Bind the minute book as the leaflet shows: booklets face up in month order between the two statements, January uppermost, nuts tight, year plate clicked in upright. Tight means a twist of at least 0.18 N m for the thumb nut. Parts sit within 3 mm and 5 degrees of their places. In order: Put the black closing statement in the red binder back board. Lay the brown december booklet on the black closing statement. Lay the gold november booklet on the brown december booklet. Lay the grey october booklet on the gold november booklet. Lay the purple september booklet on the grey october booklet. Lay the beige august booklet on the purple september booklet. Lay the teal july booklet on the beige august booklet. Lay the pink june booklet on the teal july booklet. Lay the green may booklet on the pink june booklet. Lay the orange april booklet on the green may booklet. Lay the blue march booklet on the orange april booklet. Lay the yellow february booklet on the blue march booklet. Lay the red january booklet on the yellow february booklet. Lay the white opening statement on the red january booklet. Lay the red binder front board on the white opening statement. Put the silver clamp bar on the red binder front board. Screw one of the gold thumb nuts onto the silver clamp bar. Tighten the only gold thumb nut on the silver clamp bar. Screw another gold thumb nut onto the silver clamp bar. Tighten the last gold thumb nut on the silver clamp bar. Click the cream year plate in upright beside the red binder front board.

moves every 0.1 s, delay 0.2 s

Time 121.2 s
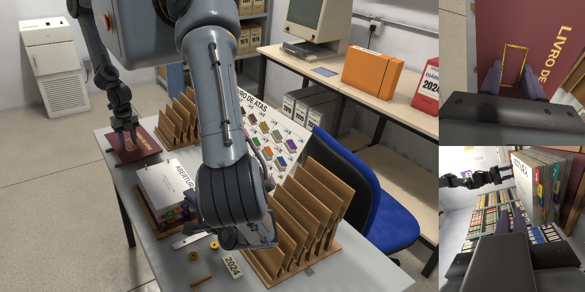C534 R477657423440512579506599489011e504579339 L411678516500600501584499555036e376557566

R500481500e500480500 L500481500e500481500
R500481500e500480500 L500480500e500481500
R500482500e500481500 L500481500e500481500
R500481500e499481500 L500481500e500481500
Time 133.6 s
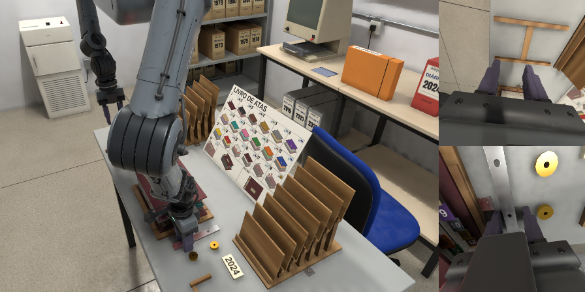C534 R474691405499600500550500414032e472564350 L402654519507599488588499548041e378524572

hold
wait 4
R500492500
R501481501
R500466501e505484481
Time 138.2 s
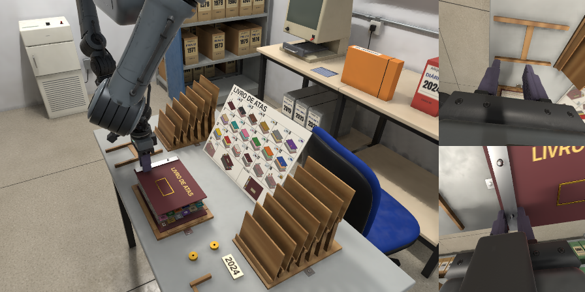C534 R437669466499600500548501412021e448573395 L402654519507599488588499548041e378524572

hold
R501501500
hold
R501501500
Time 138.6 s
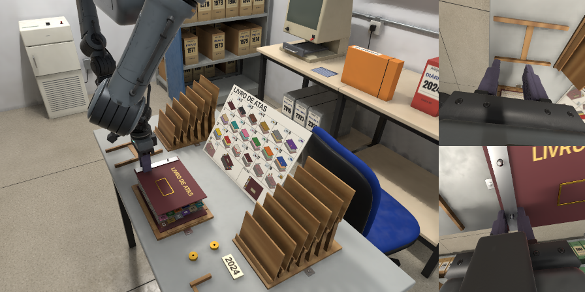C534 R437669467498600500548501412021e448573395 L402654519507599488588499548041e378524572

R501502500
hold
hold
R500500500
hold
hold
hold
R500500500500500500514
R500500500500500500506
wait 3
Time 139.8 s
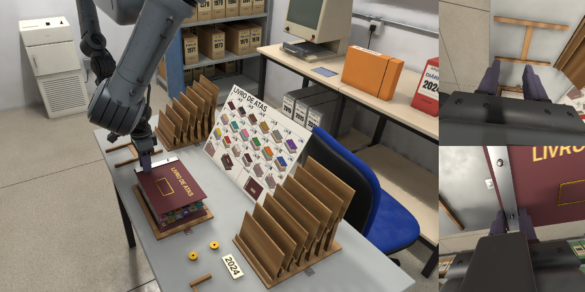C534 R437669467498600500548501412033e448573395 L402654519507599488588499548041e378524572

hold
R500497500
R500490500
R502482497500496500500
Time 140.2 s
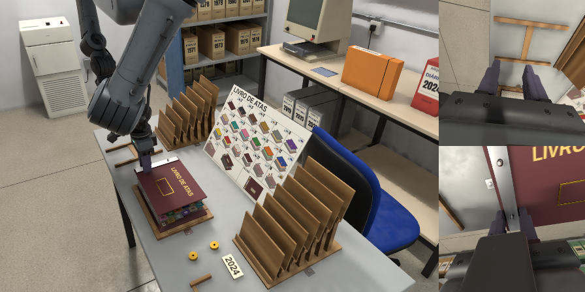C534 R437669467499600500548501412027e448573395 L402654519507599488588499548041e378524572

R508472491500486500500
R517471481500473500500
R526482470500460500500
R533495463500452500500e552513464
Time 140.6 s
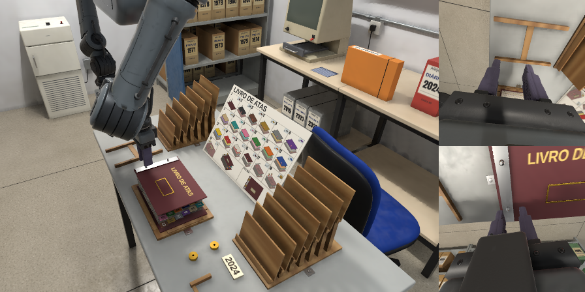C534 R440659464498600500560501420027e450574392 L402654519507599488588499548041e378524572

R537502460500449499500e559508461
R539503459500448499513e560500458
R539501459499448500500
R540500458499449500500
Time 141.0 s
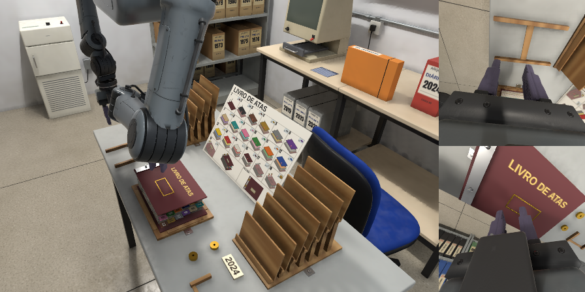C534 R454657448499600500598501480027e471579376 L402654519507599488588499548041e378524572

R540500458500449500500
R539500457500449501500
R538499458500449501500
R539499460501449500500
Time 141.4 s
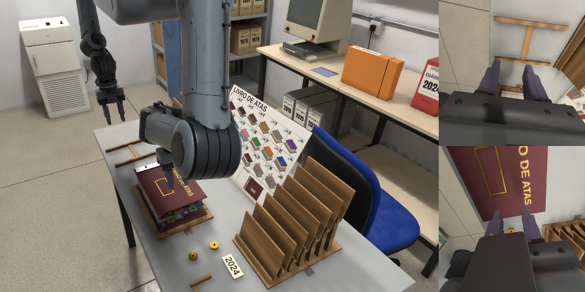C534 R471657429500600498583501556040e494571356 L402654519507599488588499548041e378524572

R539500460501449500500
R537507461500449501500
R532521467499449501500
R523534476500454500500
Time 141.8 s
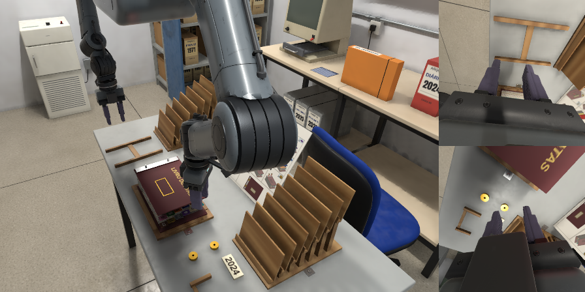C534 R489657411501600499519501598040e510554340 L402654519507599488588499548041e378524572

R510544486500464500500
R502543493500475501500
R499532500500488501500
R500519501
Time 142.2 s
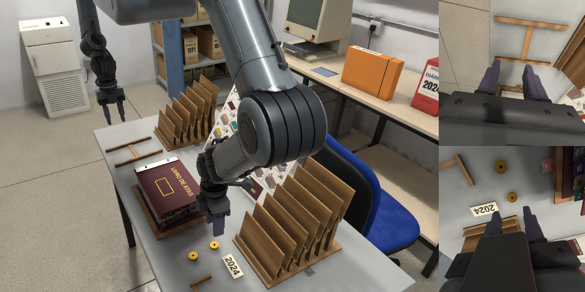C534 R497673401501600499458501591040e519552341 L402654519507599488588499548041e378524572

R500508501
R500502500
hold
hold
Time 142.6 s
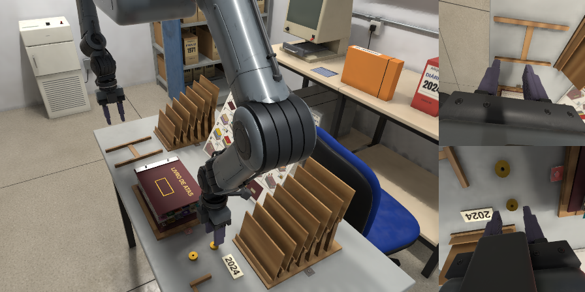C534 R497680401501600499452501588040e518557345 L402654519507599488588499548041e378524572

hold
hold
hold
R499499500
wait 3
R500505501
R500511501
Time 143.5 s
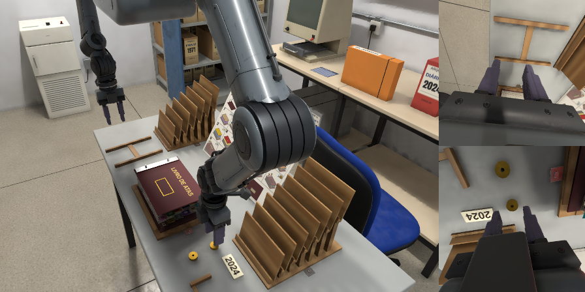C534 R496680401501600499453501588040e518557345 L402654519507599488588499548041e378524572

R500518501
R500523501
R499520500
R499514499500500500460
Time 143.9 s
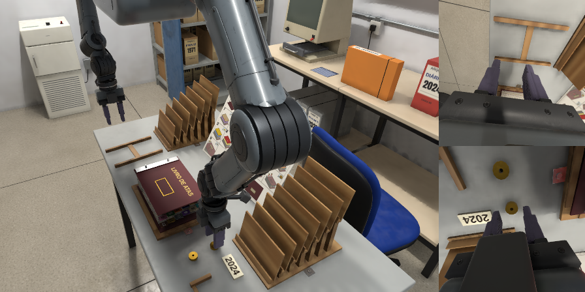C534 R497685402501600499453501588040e517560347 L402654519507599488588499548041e378524572

hold
hold
R501500500
hold
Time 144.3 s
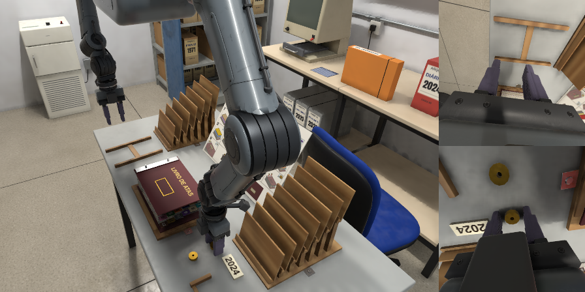C534 R496691402501600499453501588038e515564351 L402654519507599488588499548041e378524572

hold
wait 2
R500492501
R498482504500498500500
R491472514500489500500
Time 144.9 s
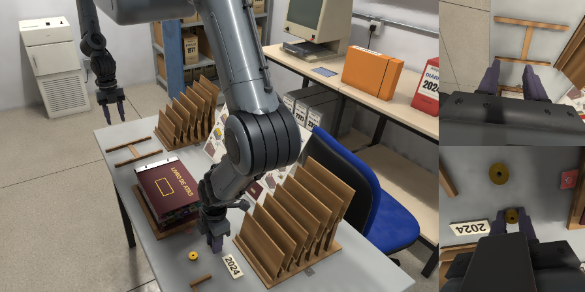C534 R496691402501600499453501588025e515563351 L402654519507599488588499548041e378524572

R484464526500477500500
R481459534500463500500
R480459537500453500500
R478463542500448500500
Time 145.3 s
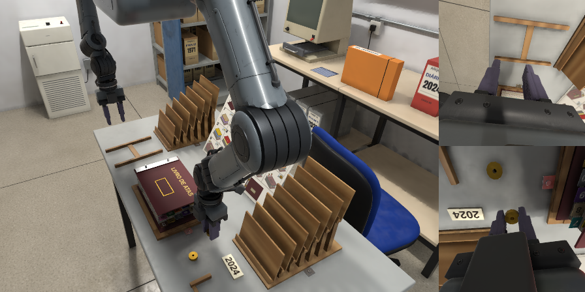C534 R493679408501600500438501578025e518561349 L402654519507599488588499548041e378524572

R474470547500447500500
R470481550500448500500
R469490551500448500500e489532546
R470496552500448500500e479532549
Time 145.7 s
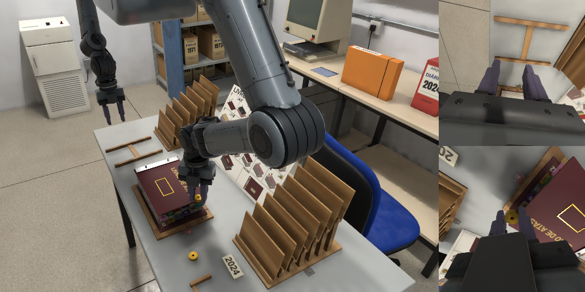C534 R483663426501600501401501514025e525565359 L402654519507599488588499548041e378524572

R470498553499450501500e478530560
R471498555500459501500e476525566
R472498555500471500500e470519562
R470500550499485500500e466514554
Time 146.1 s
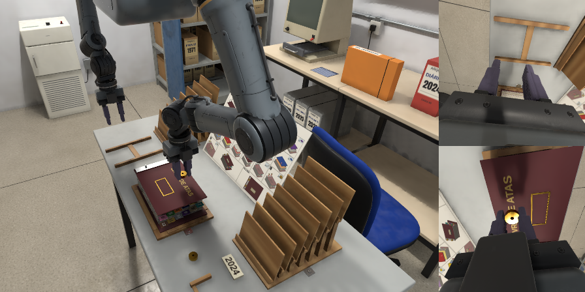C534 R470660449500600502420501440025e520579382 L402654519507599488588499548041e378524572

R472501546e472507549
R483506532e488501539
R493510516e502498526
R499508504e505498512
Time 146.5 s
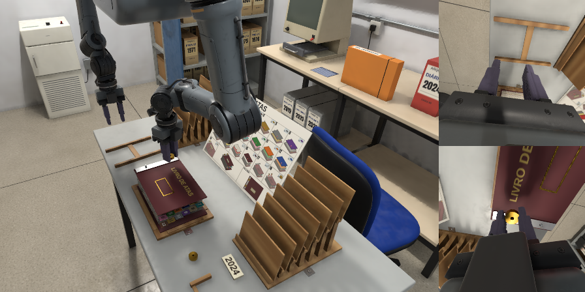C534 R458660472500600501440501420025e507585407 L402654519507599488588499548041e378524572

R499503501e502499503
Re501500500
hold
R500500500
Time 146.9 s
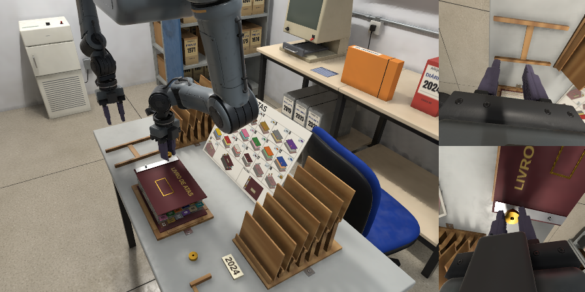C534 R456663476500600501440501420025e508584415 L402654519507599488588499548041e378524572

hold
hold
R499502500
R499503500
R499504500
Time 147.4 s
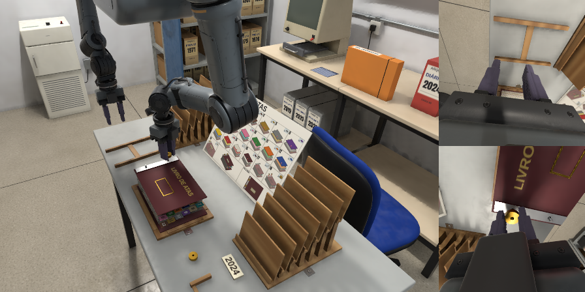C534 R456664476500600501440501420025e508584415 L402654519507599488588499548041e378524572

R500504500
R500504500
R500504500
R500503500
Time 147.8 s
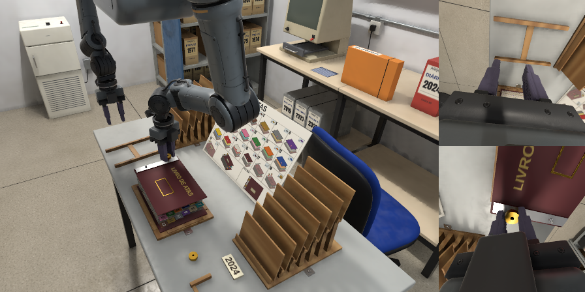C534 R455665476500600501440501420025e508584416 L402654519507599488588499548041e378524572

R500502500
R500502500
R500500500
hold
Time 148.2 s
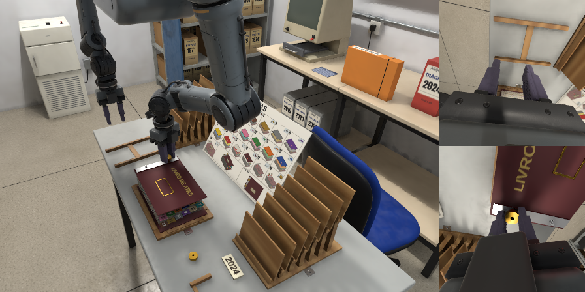C534 R455667476500600501440501420025e509584417 L402654519507599488588499548041e378524572

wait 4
R500500500500525500500
R500501500500550500500
R500501500500558500500
R500501500500558500500
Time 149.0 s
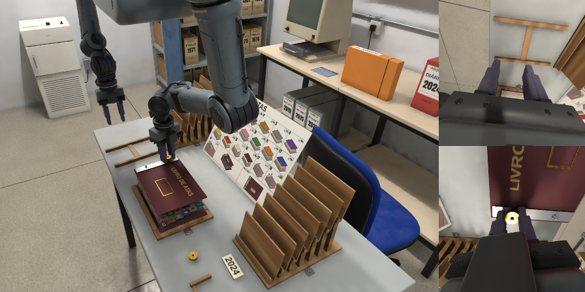C534 R455667476500600501421501439025e508584414 L402654519507599488588499548041e378524572

R500501500500559500500e486503477
R501501500500560500500
R501501500500559500500
R501501500500559500500
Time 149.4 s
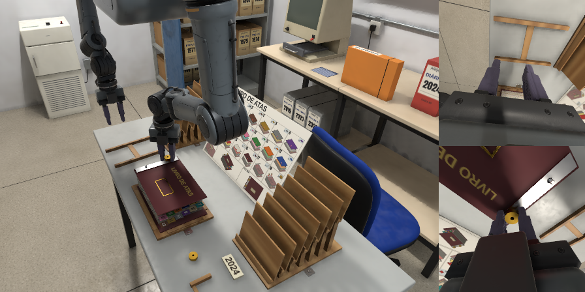C534 R455667476501600501403501523025e501586404 L402654519507599488588499548041e378524572

R501501500500559500500
R501501500500559500500
R501501500500559500500e481499493
R501501500500559500500
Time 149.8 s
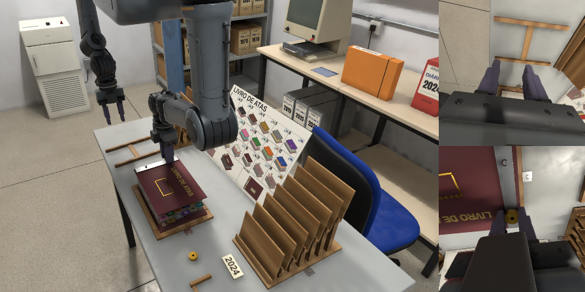C534 R455667476501600500457501590025e496586399 L402654519507599488588499548041e378524572

R501501500500559500500
R501501499500559500500
R501501499500558500500
R501502499500558500500e469496501
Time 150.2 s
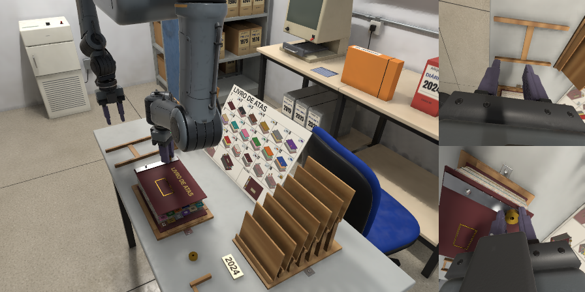C534 R455667476500600499544501590025e487586397 L402654519507599488588499548041e378524572

R501502499500558500500
R501502499500558500500
R501501499500559500500
R501501499500559500500
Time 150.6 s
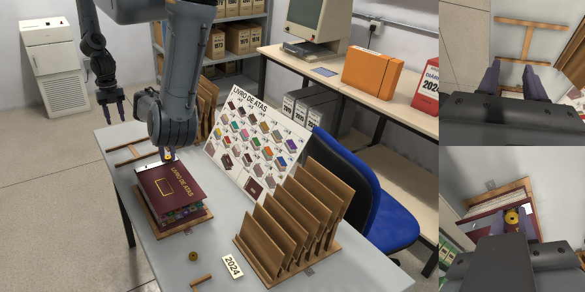C534 R455667476499600499598501522025e475584397 L402654519507599488588499548041e378524572

R501501499500558500500
R500502499500558500500e465485508
R500502499500559500500e481491505
R500502499500558500500e494497502
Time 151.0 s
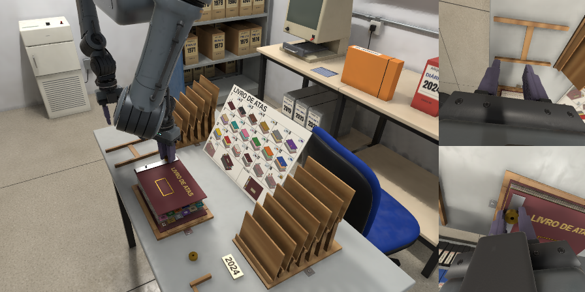C534 R455667476499600500578501437025e458579400 L402654519507599488588499548041e378524572

R500502499500558500500e499500500
R501502500500554500514e500501500
R500502500500533500508e501501500
R500502500500511500500
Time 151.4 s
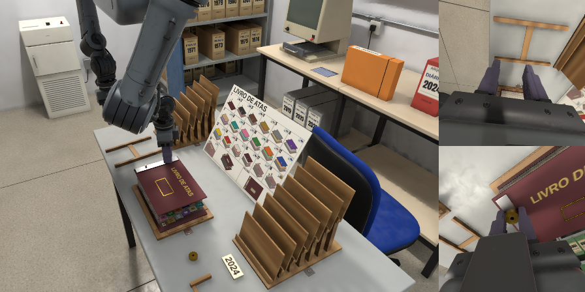C534 R455667476499600501500501400025e453576402 L402654519507599488588499548041e378524572

R500502500500501500500
hold
R500500501
R500499502501495500500
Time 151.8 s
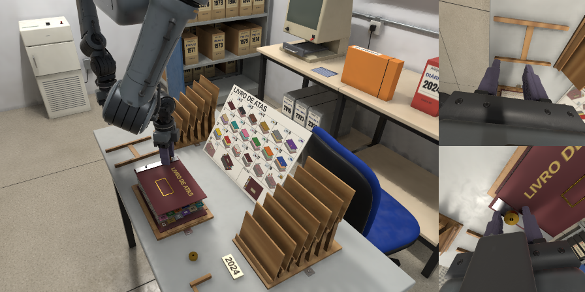C534 R455667476500600501480501402033e453577402 L402654519507599488588499548041e378524572

R500499501500475500500
R500499501500453500500
R501500500500443500500e540515491
R501500499500441501500
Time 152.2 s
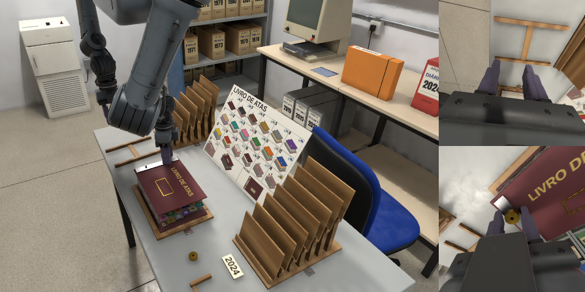C534 R455667476499600501506501400033e456578401 L402654519507599488588499548041e378524572

R501500500500441501500
R499499501500441500500
R499500500500441500500
R500500500500442501500
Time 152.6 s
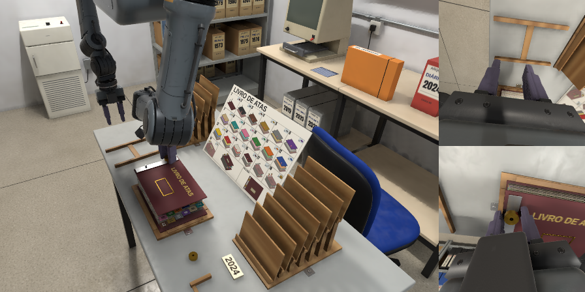C534 R455667476499600500582501443033e473584398 L402654519507599488588499548041e378524572

R500500500500442501500
R500500501500442500500
R500500501500442500500
R500499501500442501500
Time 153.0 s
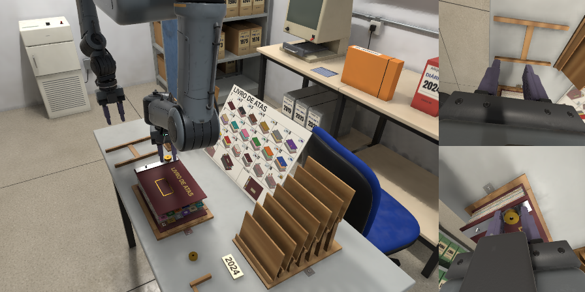C534 R455667476500600499596501529033e486586397 L402654519507599488588499548041e378524572

R499499500500442501500
R500500500500442500500
R500501500500442500500
R500501500499442500500
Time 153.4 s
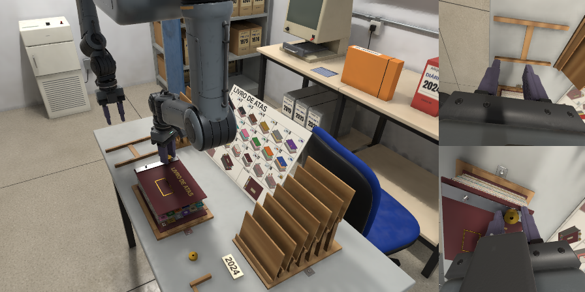C534 R455667476501600499537500593033e495586399 L402654519507599488588499548041e378524572

R499500500499441501500
R499499500500442501500
R500500500500442500500e512498516
R501500500499442500500
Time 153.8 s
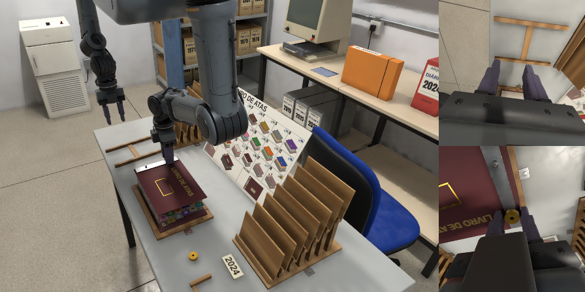C534 R456667476501600500451501587033e501586404 L402654519507599488588499548041e378524572

R499500500499442500500
R500500500500442500500
R500500500500442501500
R499500500499442501500
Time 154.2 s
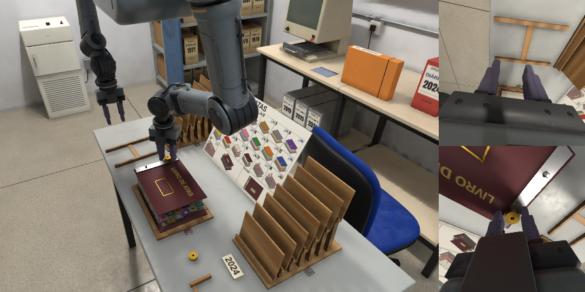C534 R456667476502600501401502516033e507584413 L402654519507599488588499548041e378524572

R499500500499442500500e514487536
R500500500500446500467
R500500500500466500500
R500500500499489500500
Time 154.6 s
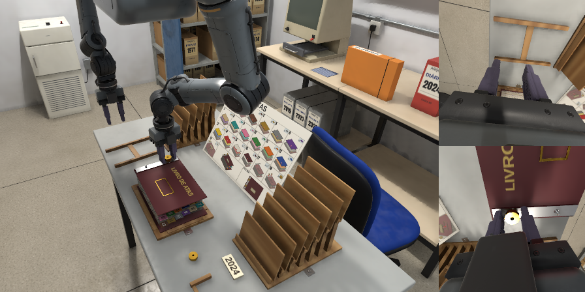C534 R455667476500600502425501433033e515579428 L402654519507599488588499548041e378524572

hold
R500500500
hold
hold
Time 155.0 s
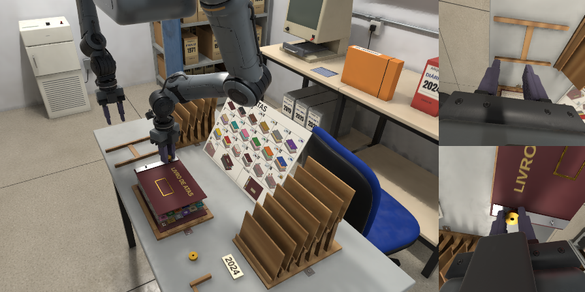C534 R455667476500600501440501420023e517577434 L402654519507599488588499548041e378524572

hold
R500500501500525500500
R500500501500550500500e488515467
R500500501500559500500
R500500501500559500500
R500500501500559500500
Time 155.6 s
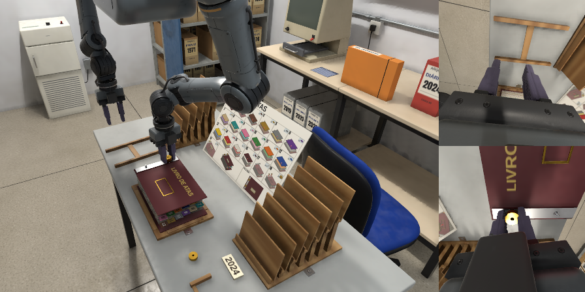C534 R456667476500600501415501447023e514580427 L402654519507599488588499548041e378524572

R500500501500558500500
R500500501500558500500e483506470
R500500501500559500500
R501501501500559500500
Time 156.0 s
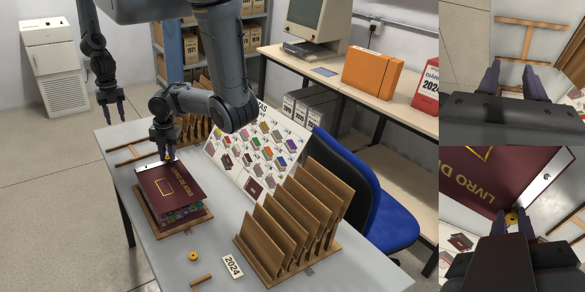C534 R455667476501600500406501534023e507584413 L402654519507599488588499548041e378524572

R501501501500558500500
R501501500500558500500
R501501500500559500500
R501501500500559500500
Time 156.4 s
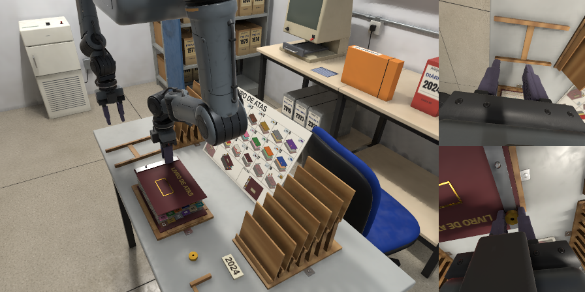C534 R455667476501600499468501595023e500586403 L402654519507599488588499548041e378524572

R501501500500558500500
R501502500500558500500
R501502500500558500500
R501502500500558500500
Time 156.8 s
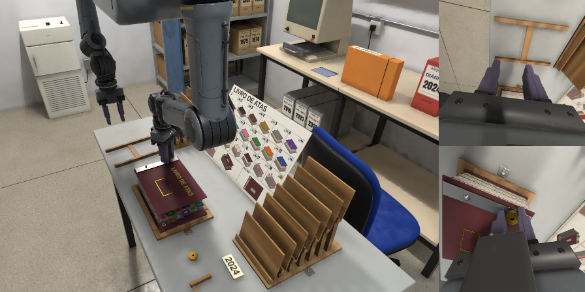C534 R455667476500600499554501584023e494586399 L402654519507599488588499548041e378524572

R501502500500558500500e474498498
R501501500500558500500
R501501500500559500500
R500501500500559500500
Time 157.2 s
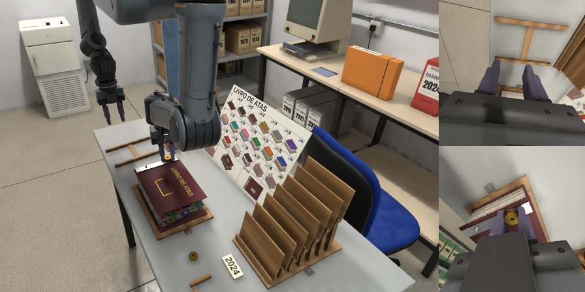C534 R455667476499600499599501511023e485586397 L402654519507599488588499548041e378524572

R500501500500558500500
R500501501500558500500
R500501501500558500500
R500501501500558500500
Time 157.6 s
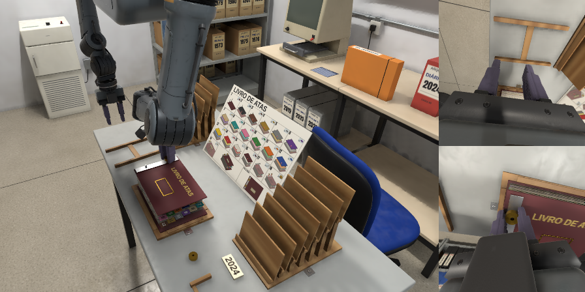C534 R455667476499600500570501429023e471583398 L402654519507599488588499548041e378524572

R500501500500558500500e464485508
R500501500500559500500e481492505
R500501500500554500514e495498501
R500501500500533500510
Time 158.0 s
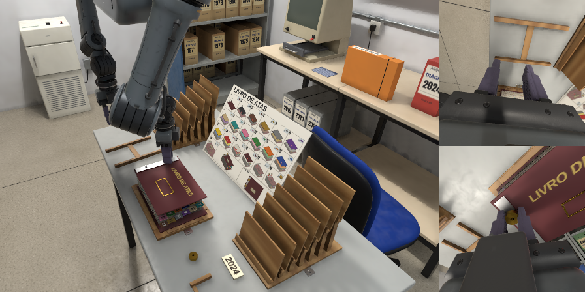C534 R455667476499600501488501401023e454577401 L402654519507599488588499548041e378524572

R500501500500511500500e500500500
hold
hold
hold
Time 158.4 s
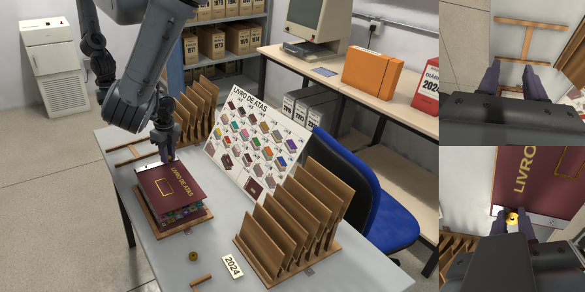C534 R455667476500600501439501421027e453576402 L402654519507599488588499548041e378524572

R500499502500495500500
R500499502500475500500
R500500502501453500500e531513492
R500500500500443500500
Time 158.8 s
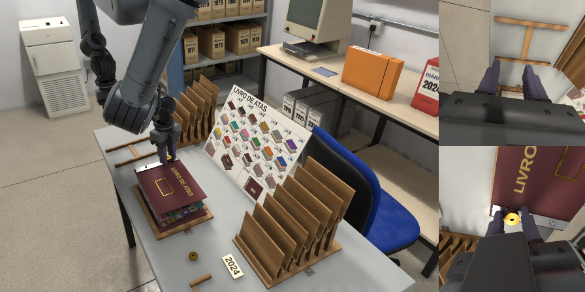C534 R455667476500600501442501418033e453577402 L402654519507599488588499548041e378524572

R500500499500441500500
R499500501500441501500
R500500500500441501500
R501500500500441500500
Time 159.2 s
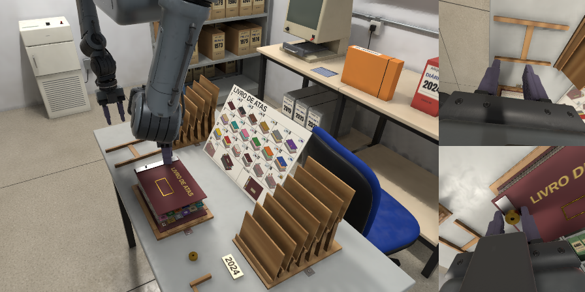C534 R455667477500600501518501402033e468582399 L402654519507599488588499548041e378524572

R500500500500442500500
R500500500500442501500
R500500500500442501500
R500500500500442500500
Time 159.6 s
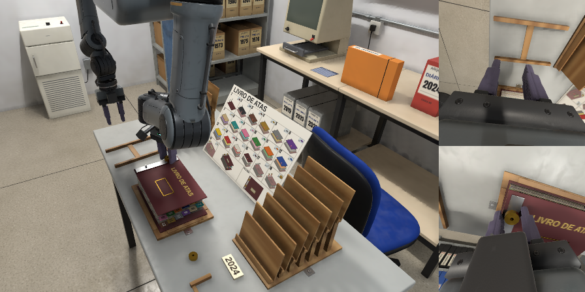C534 R455667476500600500588500453033e483585397 L402654519507599488588499548041e378524572

R500500500500442500500
R500499500499442501500
R499499500499442501500
R499500501500442500500
